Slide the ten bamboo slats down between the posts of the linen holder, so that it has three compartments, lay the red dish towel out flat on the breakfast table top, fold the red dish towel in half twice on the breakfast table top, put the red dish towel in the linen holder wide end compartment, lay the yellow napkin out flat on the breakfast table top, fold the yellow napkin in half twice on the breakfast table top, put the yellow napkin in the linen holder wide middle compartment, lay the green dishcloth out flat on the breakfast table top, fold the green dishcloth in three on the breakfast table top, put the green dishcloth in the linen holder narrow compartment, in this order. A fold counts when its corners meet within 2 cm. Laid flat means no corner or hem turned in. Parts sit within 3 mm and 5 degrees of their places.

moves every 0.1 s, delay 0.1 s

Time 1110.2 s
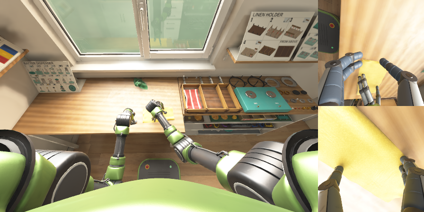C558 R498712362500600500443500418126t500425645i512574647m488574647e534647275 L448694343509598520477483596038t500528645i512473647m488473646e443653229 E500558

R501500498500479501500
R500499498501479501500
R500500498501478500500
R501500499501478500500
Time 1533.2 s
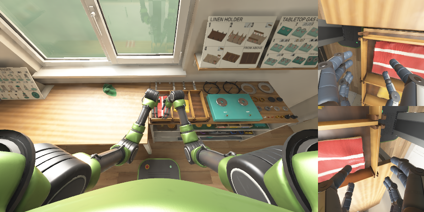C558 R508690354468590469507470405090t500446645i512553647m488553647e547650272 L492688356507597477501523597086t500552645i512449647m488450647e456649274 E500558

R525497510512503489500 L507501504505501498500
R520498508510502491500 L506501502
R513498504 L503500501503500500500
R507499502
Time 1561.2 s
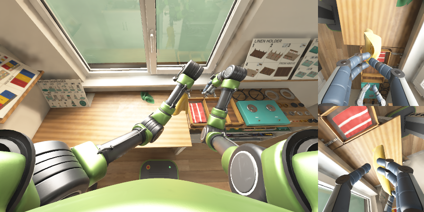C558 R581645373466594500471489405013t500491645i512521647m488521647e571641290 L542637369508600500501499600000t500503642i512490648m488490647e489626295 E500558

hold
hold
hold
hold
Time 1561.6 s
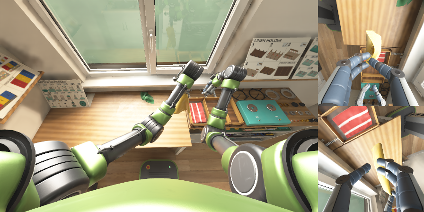C558 R580645373466594500471489405013t500491645i512521647m488521647e569641290 L541637369507600500500500600000t500503642i512490648m488490647e487626295 E500558

hold
hold
hold
hold
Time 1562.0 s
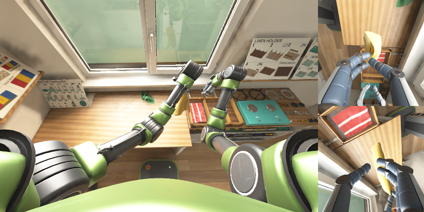C558 R580645373466594500471489405013t500491645i512521647m488521647e570641290 L541637369507600500500500600000t500503642i512490648m488490647e488626295 E500558

hold
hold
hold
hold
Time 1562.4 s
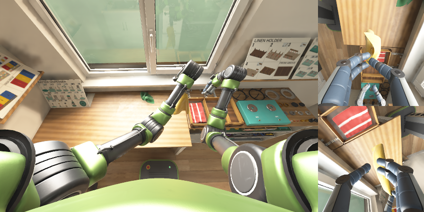C558 R580645373466594500471489405013t500491645i512521647m488521647e569641290 L541637369507600500500500600000t500503642i512490648m488490647e487626295 E500558

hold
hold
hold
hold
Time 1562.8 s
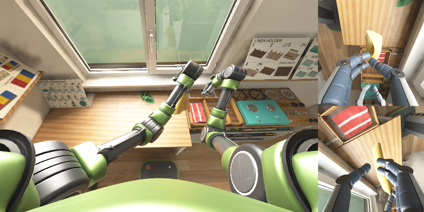C558 R580645373466594500471489405013t500491645i512521647m488521647e570641290 L541637369507600500500500600000t500503642i512490648m488490647e488626295 E500558

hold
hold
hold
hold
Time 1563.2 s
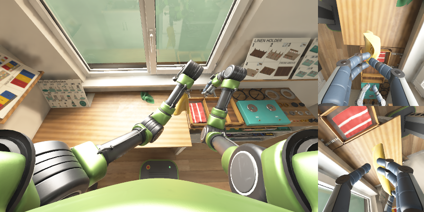C558 R580645373466594500471489405013t500491645i512521647m488521647e570641290 L541637369507600500500500600000t500503642i512490648m488490647e488626295 E500558

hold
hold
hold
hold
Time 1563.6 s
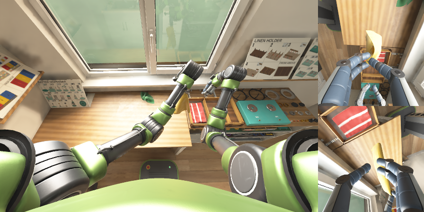C558 R580645373466594500471489405013t500491645i512521647m488521647e570641290 L541637369507600500500500600000t500503642i512490648m488490647e488626295 E500558

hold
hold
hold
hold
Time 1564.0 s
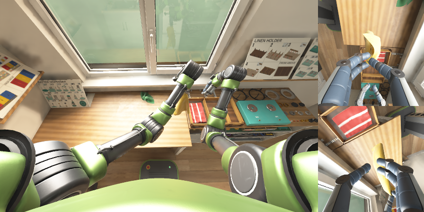C558 R580645373466594500471489405013t500491645i512521647m488521647e570641290 L541637369507600500500500600000t500503642i512490648m488490647e488626295 E500558

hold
R495501496500500501500t500495500i500495500m500495500 L494500497
R491504493500500502500t500483500i500503500m500504500 L488500495
R483508489500500504500t500476500i500513500m500513500 L480500491500500499500
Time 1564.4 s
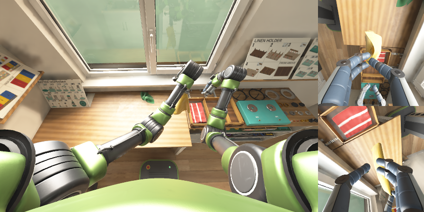C558 R579645373465594500471489405014t500488645i512520647m488519647e569641290 L541637368507600500501500600000t500503642i512490648m488490647e488626295 E500558

R478511485500500506500t500476500i500518500m500518500 L474499488
R474514483500500507500m500514500 L470499486
R472515482500500507500 L468500485500500499500
R472515483500500507500 L467500485
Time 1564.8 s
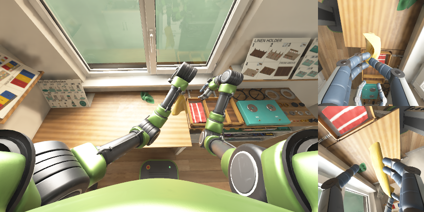C558 R573649369460591500472487405056t500462646i512536647m488536647e567644285 L533637365508600501500499600000t500503642i512490648m488490647e484630293 E500558

R473514483500500507500 L467500485500499499500
R473514483500500507500 L467500485499499499500
R473514483500499507500 L467500485
R472515482500499507500 L466500486500500499500
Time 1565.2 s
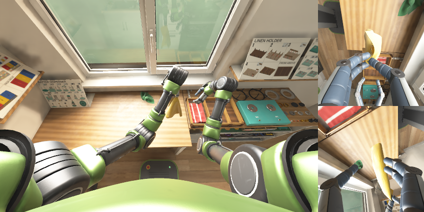C558 R566653364454589500473485405059t500461646i512537647m488538647e564648278 L525638361509600501500499600000t500503642i512490648m488490647e478635289 E500558

R471515482501499508500 L465500486500500499500
R471515481501500508500 L465499486500500499500
R471515481500500508500 L466499486
R472514482500500507500 L467500485499500499500
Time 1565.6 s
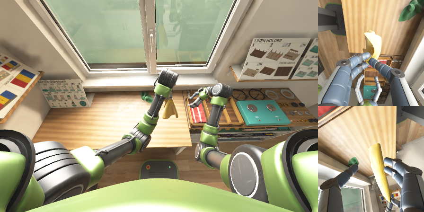C558 R556659358446584500475483405059t500461646i512537647m488538647e561651270 L513638357511599501500499600000t500503642i512490648m488490647e472640286 E500558

R472514482500500507500 L467501486
R472514483500500507500 L467501486
R472515484500500507500 L467501486500500499500
R472515484500500507500 L468499486
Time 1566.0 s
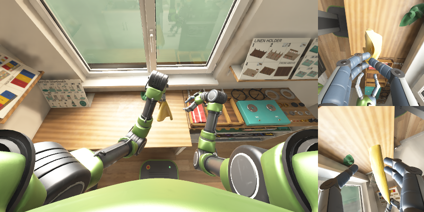C558 R547663353440580500476481405059t500461646i512537647m488538647e558653262 L503638353512599500500500600000t500503642i512490648m488490647e466643283 E500558

R472515483500500507500 L468499486500499499500
R472515483500500508500 L468499486
R472514483500500508500 L468500486500499499500
R476513485 L472500488500500499500
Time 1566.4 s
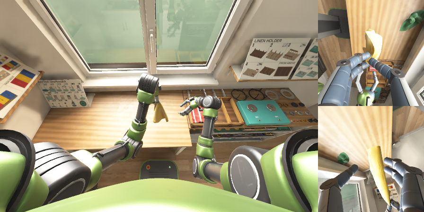C558 R540668349434575499477479405059t500461646i512537647m488538647e555654254 L495638349513599500499500600000t500503642i512490648m488490647e461646279 E500558

R481510488500500505500 L477501490
R488507492 L485500494
hold
hold
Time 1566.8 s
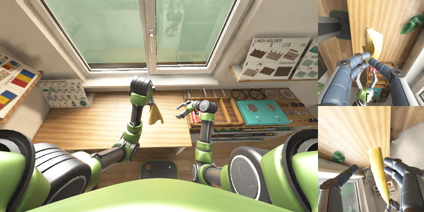C558 R533671345430571499479478405059t500461646i512537647m488538647e554654248 L487638346514599500499500600000t500503642i512490648m488490647e457648276 E500558

hold
hold
hold
hold
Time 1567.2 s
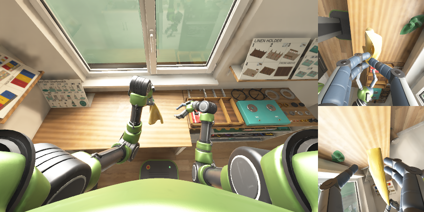C558 R532672345429571499479478405059t500461646i512537647m488538647e554654247 L486638346514599500499500600000t500503642i512490648m488490647e456648276 E500558

hold
hold
hold
hold
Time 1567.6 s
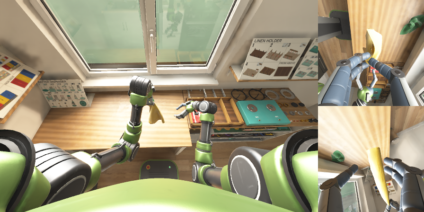C558 R532672345429571499479478405059t500461646i512537647m488538647e554654247 L486638346514599500499500600000t500503642i512490648m488490647e457648276 E500558

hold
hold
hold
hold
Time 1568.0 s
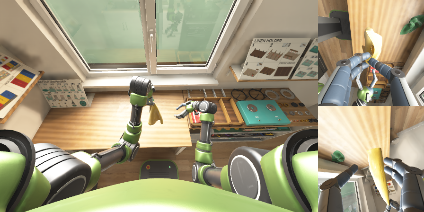C558 R532672345429571499479478405059t500461646i512537647m488538647e554654247 L486638346514599500499500600000t500503642i512490648m488490647e457648276 E500558

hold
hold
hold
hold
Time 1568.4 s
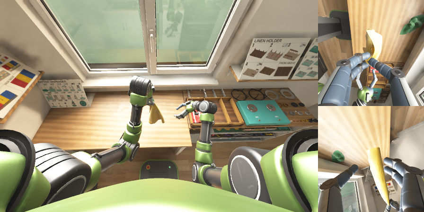C558 R532672345429571499479478405059t500461646i512537647m488538647e554654247 L486638346514599500499500600000t500503642i512490648m488490647e457648276 E500558

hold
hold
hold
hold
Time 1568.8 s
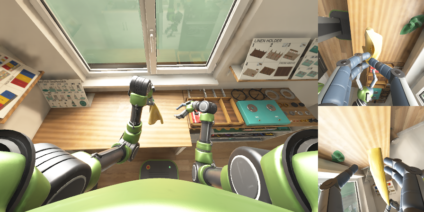C558 R532672345429571499479478405059t500461646i512537647m488538647e554654247 L486638346514599500499500600000t500503642i512490648m488490647e457648276 E500558

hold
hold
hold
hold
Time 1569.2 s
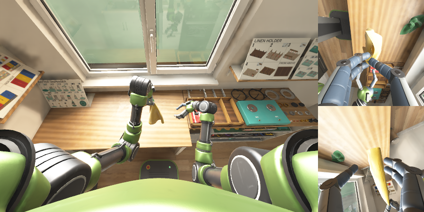C558 R532672345429571499479478405059t500461646i512537647m488538647e554654247 L486638346514599500499500600000t500503642i512490648m488490647e457648276 E500558

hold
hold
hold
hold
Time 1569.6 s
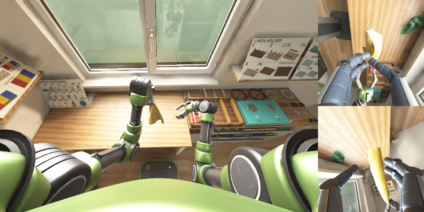C558 R532672345429571499479478405059t500461646i512537647m488538647e554654247 L486638346514599500499500600000t500503642i512490648m488490647e457648276 E500558

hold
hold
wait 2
R497499498501501501500t500508500i500492500m500492500 L499502500500497499500
R495500497501502502500t500512500i500488500m500488500 L499504501500493499500
